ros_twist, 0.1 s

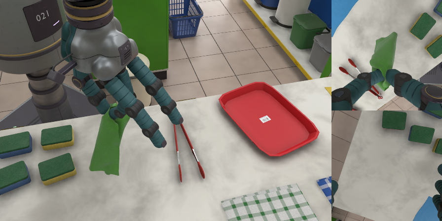R 523 -663 276, 0 0 -100, 34 94 0, 202, tips 0 -119 232, 37 116 235, 0 116 235, -37 116 235. L 714 -294 269, 0 0 -100, -100 -3 0, 0, tips 0 12 232, 37 -164 206, 0 -15 235, -37 -164 206. Camera 1102 -658 797, -37 58 -72, 85 53 0

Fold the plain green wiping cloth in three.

right_twist: {linear: {x: 0.000, y: 0.000, z: 0.000}, angular: {x: 0.00, y: 0.00, z: 0.00}}
right_gripper: {position: 0.202}
right_thumb: {thumb_x: 0.000, thumb_y: 0.000, thumb_z: 0.000}
right_index: {index_x: 0.000, index_y: 0.000, index_z: 0.000}
right_middle: {middle_x: 0.000, middle_y: 0.000, middle_z: 0.000}
right_ring: {ring_x: 0.000, ring_y: 0.000, ring_z: 0.000}
left_twist: {linear: {x: 0.019, y: -0.017, z: -0.020}, angular: {x: 0.02, y: -0.02, z: 1.18}}
left_gripper: {position: 0.000}
left_thumb: {thumb_x: 0.000, thumb_y: 0.000, thumb_z: 0.000}
left_index: {index_x: 0.000, index_y: 0.000, index_z: 0.000}
left_middle: {middle_x: 0.000, middle_y: 0.000, middle_z: 0.000}
left_ring: {ring_x: 0.000, ring_y: 0.000, ring_z: 0.000}
